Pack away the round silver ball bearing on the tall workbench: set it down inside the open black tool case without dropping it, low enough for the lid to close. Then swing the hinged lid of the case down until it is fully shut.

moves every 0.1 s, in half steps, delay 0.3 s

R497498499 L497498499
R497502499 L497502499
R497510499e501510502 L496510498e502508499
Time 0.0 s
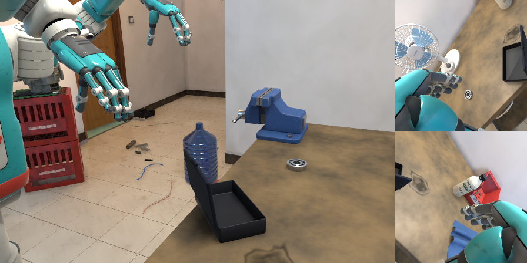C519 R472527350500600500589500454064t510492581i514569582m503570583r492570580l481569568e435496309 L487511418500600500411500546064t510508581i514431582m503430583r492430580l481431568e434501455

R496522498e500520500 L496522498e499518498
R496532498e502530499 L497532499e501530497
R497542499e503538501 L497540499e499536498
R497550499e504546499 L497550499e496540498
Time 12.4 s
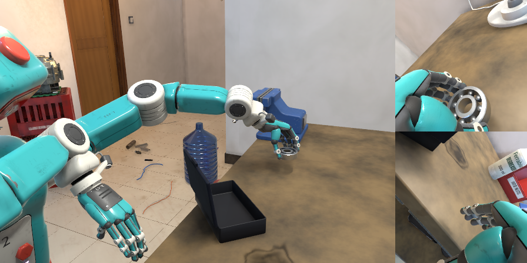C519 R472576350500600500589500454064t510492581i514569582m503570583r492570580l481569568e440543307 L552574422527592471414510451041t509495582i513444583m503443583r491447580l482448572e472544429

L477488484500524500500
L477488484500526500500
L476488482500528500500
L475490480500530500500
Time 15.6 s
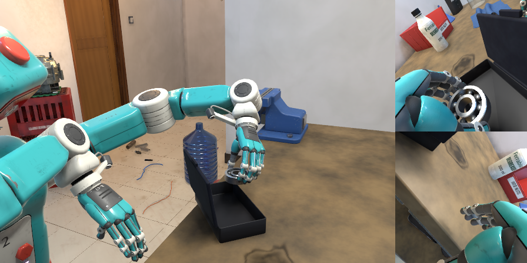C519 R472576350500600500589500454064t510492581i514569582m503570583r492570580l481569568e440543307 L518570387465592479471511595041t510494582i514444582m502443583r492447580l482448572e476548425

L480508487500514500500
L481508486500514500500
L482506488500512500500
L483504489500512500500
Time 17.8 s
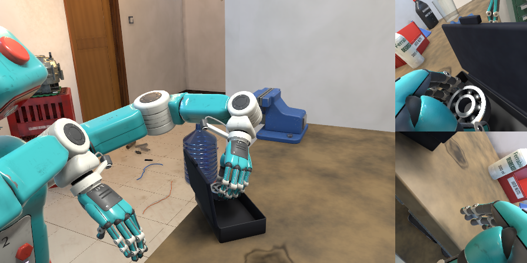C519 R472576350500600500589500454064t510492581i514569582m503570583r492570580l481569568e440543307 L511574382462591487492511599041t510494582i513444583m502443583r492446580l482448572e476549425

L496518501
L494516502
L494514499
L496510498
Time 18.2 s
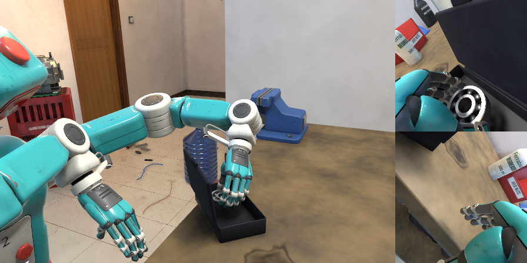C519 R472576350500600500589500454064t510492581i514569582m503570583r492570580l481569568e440543307 L511579382462591487492511599041t510494582i513444583m502443583r492446580l482448572e477551425

L497506499
L496504501
L494504499
L494504499
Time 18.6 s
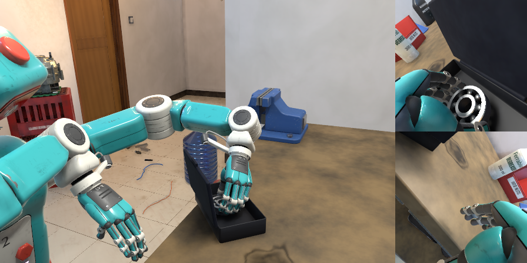C519 R472576350500600500589500454064t510492581i514569582m503570583r492570580l481569568e440543307 L511582382461591487492511599041t510494582i513444583m502443583r492446580l482448572e477552426

hold
L497502499
hold
hold
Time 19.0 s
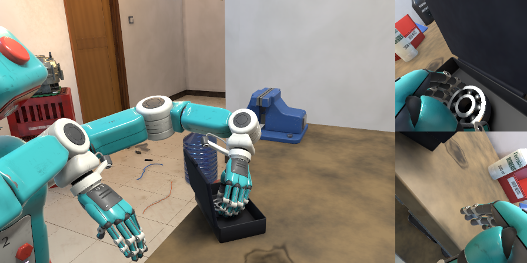C519 R472576350500600500589500454064t510492581i514569582m503570583r492570580l481569568e440543307 L511583382461591487492511599041t510494582i513444583m502443583r492446580l482448572e477552426

Lt500483497i500509499m501506499
Lt500494500i500503500m500502500r500501500
Lt500501500i500499500m500499500r500499500l500499500
Lt500503500i500497500m500497500r500496500l500498500
Lt500504500i500495500m500495500r500494500l500496500
Lt499509500i500492500m500492500r500490500l500491499
Lt499509499i500495500m500496500r500493500
Lt498507499i500498500l500495498
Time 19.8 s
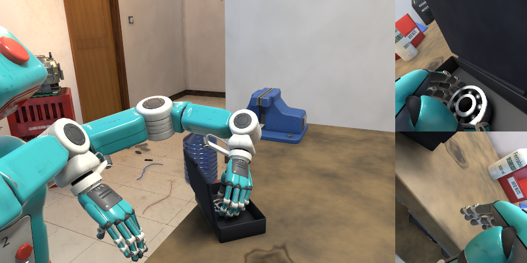C519 R472576350500600500589500454064t510492581i514569582m503570583r492570580l481569568e440543307 L511583382462591487492511599045t511496582i514442583m502441583r492445580l482447572e477552426

Li500501500l500496498
Lt498501500
hold
Lt498499500
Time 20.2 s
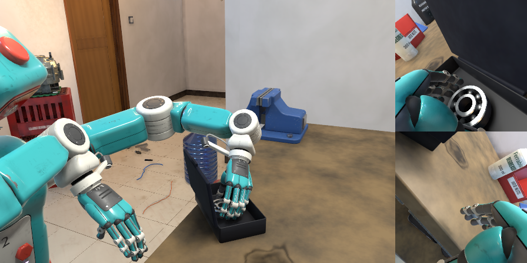C519 R472576350500600500589500454064t510492581i514569582m503570583r492570580l481569568e440543307 L511583382461591487492511599060t511505582i514435583m502435583r492436580l482439571e477552426

Lt498498500
hold
Lt499497500
L494498499t499497500
L494492499t499496500
L496486501
L494482499t501499501
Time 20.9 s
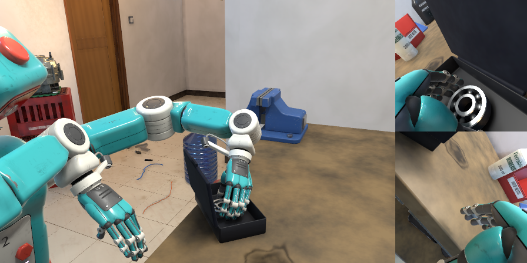C519 R472576350500600500589500454064t510492581i514569582m503570583r492570580l481569568e440543307 L511583382461591487492511599059t510505581i514436583m502436583r492436580l482436570e477552426

L494480499
L494480499t501501500
L494478499
L494476499500498500500
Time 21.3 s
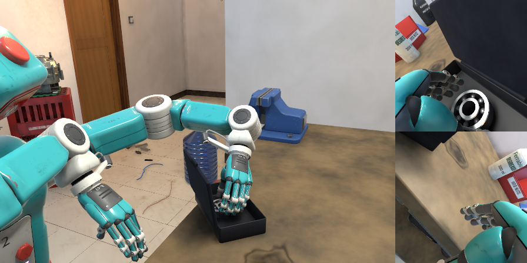C519 R472576350500600500589500454064t510492581i514569582m503570583r492570580l481569568e440543307 L511581382461591487492511599056t509502582i514436583m502436583r492436580l482436570e477552426

L494472499
L494470499502496499500
L494466499501494497500
L493460500501488497500
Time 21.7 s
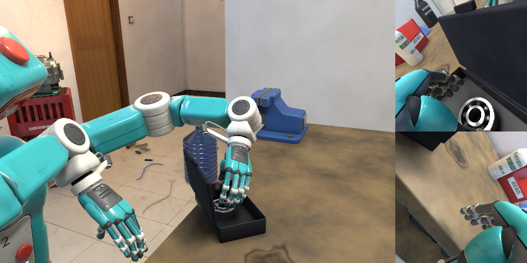C519 R472576350500600500589500454064t510492581i514569582m503570583r492570580l481569568e440543307 L511576382462591486491511599057t510502582i514436583m502436583r492436580l482436570e476550425

L490456499501480497500
L489456498499474496500
L489458498501468494500
L486460497503466493500
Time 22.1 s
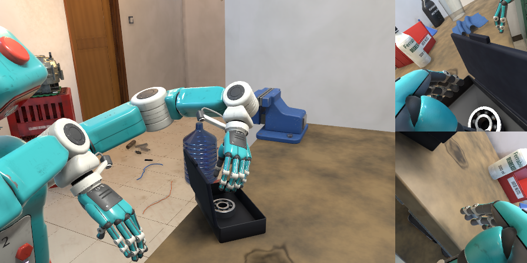C519 R472576350500600500589500454064t510492581i514569582m503570583r492570580l481569568e440543307 L510568382464592485484510598057t510502582i514436583m502436583r492436580l482436570e475547426

L483464496503466493500
L482466495503464493500
L480468494503464493500
L477472494503462493500
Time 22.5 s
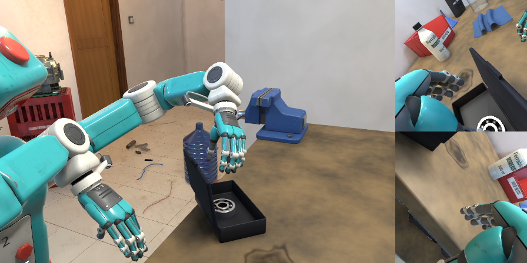C519 R472576350500600500589500454064t510492581i514569582m503570583r492570580l481569568e440543307 L509560381473594478462510592057t510502582i514436583m502436583r492436580l482436570e470545432

L476478492506462494500
L475486490506462494500
L477496491506464494500
L477502491505466497500
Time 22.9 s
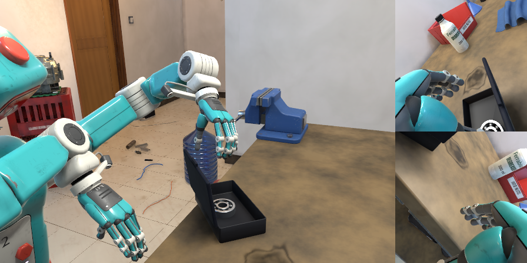C519 R472576350500600500589500454064t510492581i514569582m503570583r492570580l481569568e440543307 L505554380484595474439511578057t510502582i514436583m502436583r492436580l482436570e465544436

L477504491505468497500
L481506493505472497500
L486506497503480498500
L492510498502488499500
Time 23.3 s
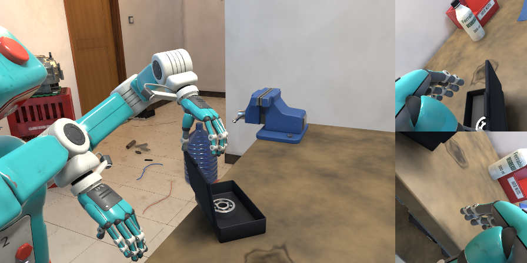C519 R472576350500600500589500454064t510492581i514569582m503570583r492570580l481569568e440543307 L501553378494597476421510560057t510502582i514436583m502436583r492436580l482436570e462542439

L494512499500492500500
L496512498500494500500
L496512498500496500500
L496514501500498500500
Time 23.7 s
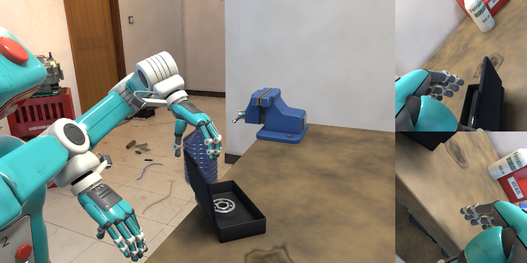C519 R472576350500600500589500454064t510492581i514569582m503570583r492570580l481569568e440543307 L499555377499597477414510549057t510502582i514436583m502436583r492436580l482436570e461542439

L496516501500498500500
L497514499
L497512499500498500500
L497512499
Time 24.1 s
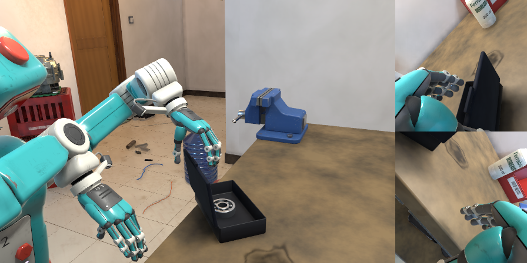C519 R472576350500600500589500454064t510492581i514569582m503570583r492570580l481569568e440543307 L499558377499597477412510547057t510502582i514436583m502436583r492436580l482436570e461543440

L496512498
L496508498
L497502499
hold
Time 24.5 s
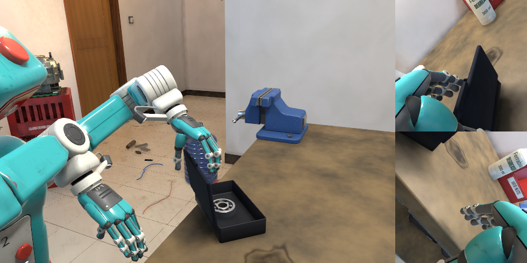C519 R472576350500600500589500454064t510492581i514569582m503570583r492570580l481569568e440543307 L499561377499597477412510546057t510502582i514436583m502436583r492436580l482436570e461545441

hold
hold
hold
L498498501
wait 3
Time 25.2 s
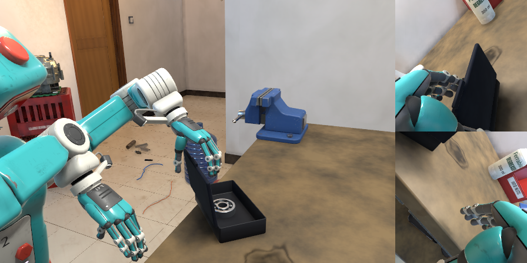C519 R472576350500600500589500454064t510492581i514569582m503570583r492570580l481569568e440543307 L499562377499597477412510546057t510502582i514436583m502436583r492436580l482436570e461545441

L500498500
L503498501
L506496501
L507496503501500502500
L509498503
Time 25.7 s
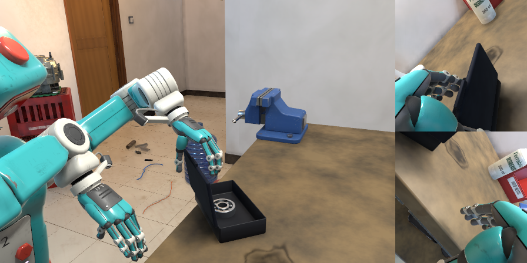C519 R472576350500600500589500454064t510492581i514569582m503570583r492570580l481569568e440543307 L500562377499597477412510546057t510502582i514436583m502436583r492436580l482436570e461545441

L511498502501500502500
L514498503502500503500
L514498503502500503500
L514500503502500503500
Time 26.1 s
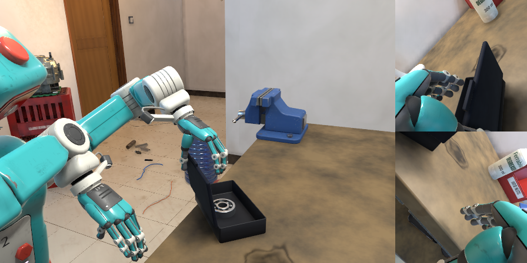C519 R472576350500600500589500454064t510492581i514569582m503570583r492570580l481569568e440543307 L502562378498597477412509546057t510502582i514436583m502436583r492436580l482436570e462545440

L515500505502500503500
L513500506503500505500
L511502502503500505500
L508502502502500503500
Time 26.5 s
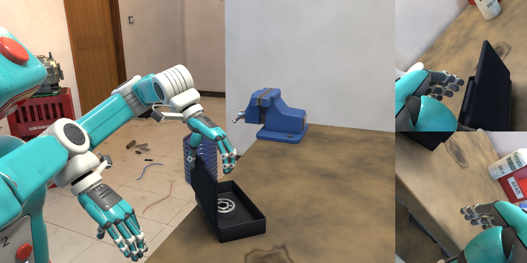C519 R472576350500600500589500454064t510492581i514569582m503570583r492570580l481569568e440543307 L506562379496598479411506546057t510503582i514436583m502436583r492436580l482436570e463543439

L507500503502500503500
L504500502502500503500
L503500501
L500500500
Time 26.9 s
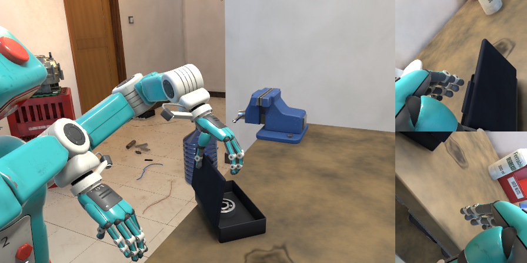C519 R472576350500600500589500454064t510492581i514569582m503570583r492570580l481569568e440543307 L509562380492598481411502546057t510503582i514436583m502436583r492436580l482436570e464542437

L498500501
hold
hold
L497500499501500502500
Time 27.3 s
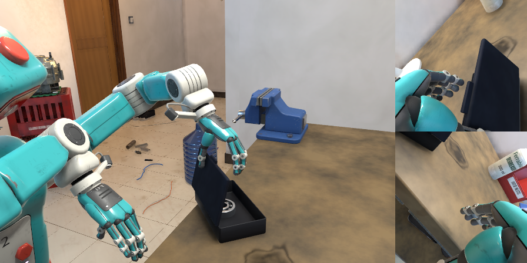C519 R472576350500600500589500454064t510492581i514569582m503570583r492570580l481569568e440543307 L510562380491598481411501546057t510503582i514436583m502436583r492436580l482436570e464541436

hold
L500500500501500502500
L501502502501500502500
L501502502502500503500
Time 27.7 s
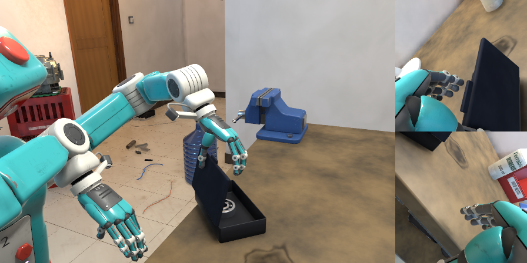C519 R472576350500600500589500454064t510492581i514569582m503570583r492570580l481569568e440543307 L510563380490598482411500546057t510503582i514436583m502436583r492436580l482436570e464541436

L501502502502500503500
L504502502502500503500
L506504501503500505500
L507506500503500508500
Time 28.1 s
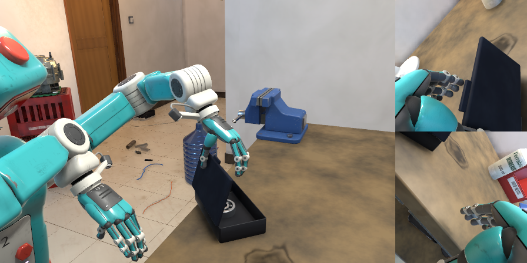C519 R472576350500600500589500454064t510492581i514569582m503570583r492570580l481569568e440543307 L511563381488598483411497546057t510503582i514436583m502436583r492436580l482436570e465541435

L508508502503500508500
L509510503504500507500
L509510503504500507500
L511512502505500508500
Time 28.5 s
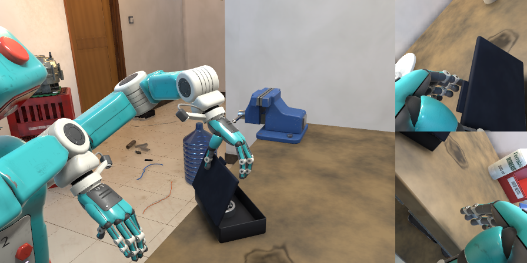C519 R472576350500600500589500454064t510492581i514569582m503570583r492570580l481569568e440543307 L513565381484597485412492546057t510503582i514436583m502436583r492436580l482436570e466540434

L514514503507500510500
L516516506505500511500
L518518505504500509500
L518518505504500507500
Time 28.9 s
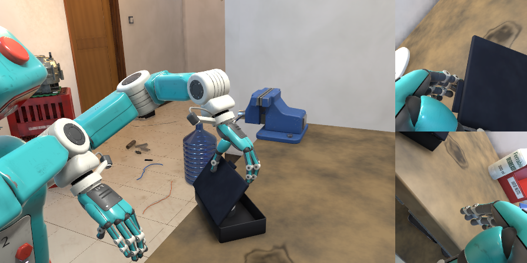C519 R472576350500600500589500454064t510492581i514569582m503570583r492570580l481569568e440543307 L516567382478597488412485546057t510503582i514436583m502436583r492436580l482436570e468539431

L516520506
L513518506
L509518503
L507516503
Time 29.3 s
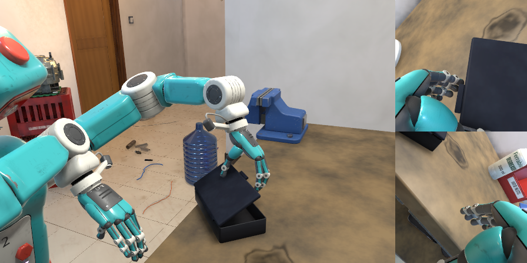C519 R472576350500600500589500454064t510492581i514569582m503570583r492570580l481569568e440543307 L520572383471595491414478545057t510503582i514436583m502436583r492436580l482436570e471539427

L504516502
L501514502
L500510500
L498508501
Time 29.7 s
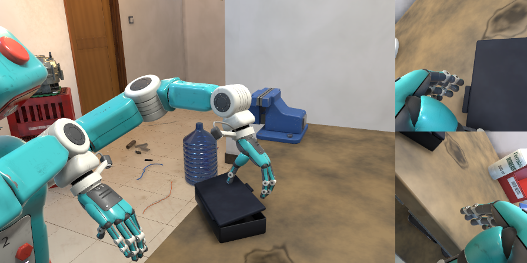C519 R472576350500600500589500454064t510492581i514569582m503570583r492570580l481569568e440543307 L523576384471595491414478545057t510503582i514436583m502436583r492436580l482436570e473541425

L497508499
L497506499
L497504499
L497504499t500498501
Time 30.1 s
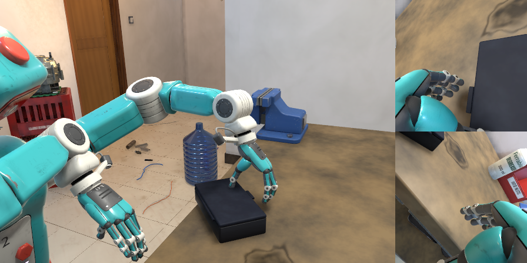C519 R472576350500600500589500454064t510492581i514569582m503570583r492570580l481569568e440543307 L524578385471595491414478545057t510503582i514436583m502436583r492436580l482436570e473542425

hold
Lt499496501
hold
Lt499501500i500495500m500494500r500494500l499495498
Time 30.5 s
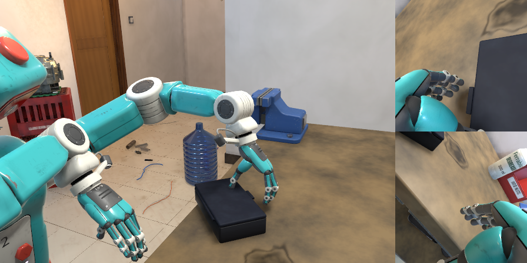C519 R472576350500600500589500454064t510492581i514569582m503570583r492570580l481569568e440543307 L524579384471595492414478545059t511505582i514436583m502436583r492436580l482436570e474542425

L496494501t499502500i500494499
L496486501
L493476500499500496500t499502499m500499500
L491470501
L491468504499500496500
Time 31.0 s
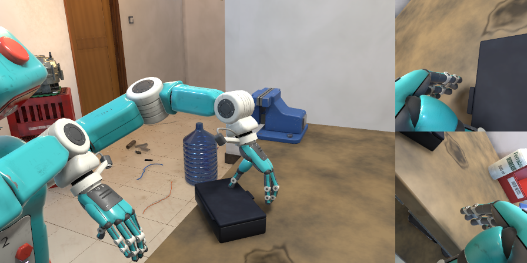C519 R472577350500600500589500454064t510492581i514569582m503570583r492570580l481569568e440543308 L524578385471595492414477545064t510506582i514431582m502431583r492431580l481431568e474542425

L491464504499500496500t500501500
L487460506501500494500
L482458512502502492500
L472456523502502489500
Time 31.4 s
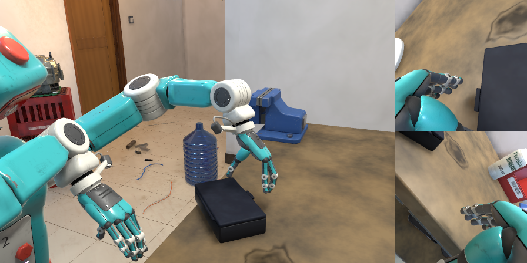C519 R472576350500600500589500454064t510492581i514569582m503570583r492570580l481569568e440543307 L524572385474596491413480545064t509507581i514433583m502430583r492430580l481431567e472540426

L463454531504502488500
L456456538504502488500
L452460543506500487500
L450468544506500487500
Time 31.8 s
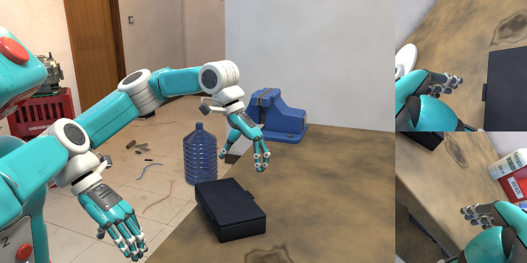C519 R472576350500600500589500454064t510492581i514569582m503570583r492570580l481569568e440543307 L520563389480598493412485546064t510508581i514433583m502430583r492430580l481431567e469538429

L451476542505502490500
L451482539503502491500
L453484538502500492500
L454488535503500493500
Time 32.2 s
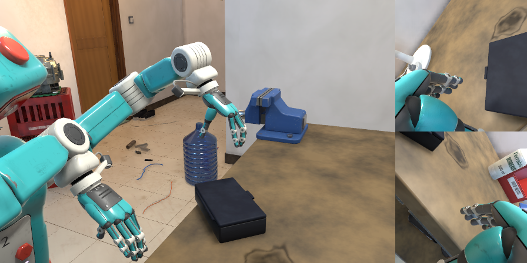C519 R472576350500600500589500454064t510492581i514569582m503570583r492570580l481569568e440543307 L510555398490599496412493546064t510508581i514433583m502430583r492430580l481431567e462541438

L455492534503500493500
L460494531503500493500
L464496526502500496500
L468498521
